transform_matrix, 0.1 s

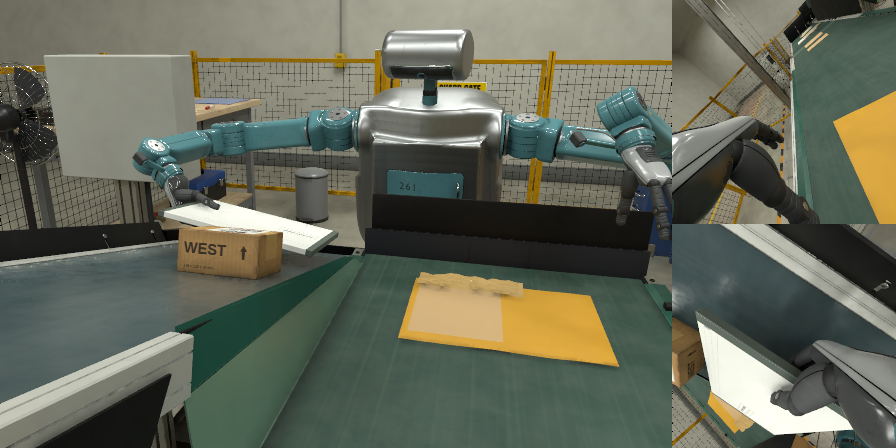R 538 -417 118, 19 98 3, 17 -1 -99, 6, tips 15 40 124, 22 60 124, 4 62 124. L 569 414 163, 11 4 -99, -92 -37 -12, 96, tips 15 12 123, 21 -106 124, 4 -106 126. Camera 1557 128 462, -92 -24 -32, -26 97 0
right matrix: 0.968 0.167 0.189 0.538 -0.191 -0.005 0.982 -0.417 0.165 -0.986 0.027 0.118; gripper: 0.006; thumb: 0.015 0.040 0.124; index: 0.022 0.060 0.124; middle: 0.004 0.062 0.124
left matrix: 0.377 -0.920 0.111 0.569 -0.926 -0.374 0.045 0.414 0.000 -0.120 -0.993 0.163; gripper: 0.096; thumb: 0.015 0.012 0.123; index: 0.021 -0.106 0.124; middle: 0.004 -0.106 0.126

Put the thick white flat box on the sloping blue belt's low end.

right matrix: 0.959 0.204 0.196 0.540 -0.194 -0.034 0.980 -0.439 0.207 -0.978 0.007 0.103; gripper: 0.000; thumb: 0.018 0.067 0.110; index: 0.020 0.044 0.118; middle: 0.004 0.054 0.121
left matrix: 0.377 -0.920 0.111 0.569 -0.926 -0.374 0.045 0.414 0.000 -0.119 -0.993 0.162; gripper: 0.095; index: 0.021 -0.105 0.124; middle: 0.004 -0.107 0.126
